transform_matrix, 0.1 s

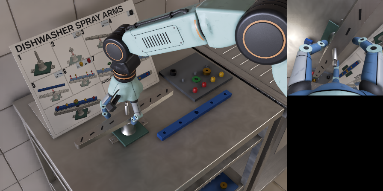R 490 322 77, 1 1 -100, 97 22 1, 79, tips 0 -31 148, 46 32 147, -46 32 147. Camera -117 537 775, 66 -29 -70, -42 -91 -2
matrix: -0.225 0.974 0.010 0.490 0.974 0.225 0.008 0.322 0.005 0.011 -1.000 0.077; gripper: 0.079; thumb: 0.000 -0.031 0.148; index: 0.046 0.032 0.147; middle: -0.046 0.032 0.147

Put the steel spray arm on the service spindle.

matrix: -0.225 0.974 0.011 0.493 0.974 0.225 0.008 0.322 0.005 0.012 -1.000 0.077; gripper: 0.104; thumb: 0.000 -0.055 0.145; index: 0.052 0.031 0.147; middle: -0.052 0.031 0.147
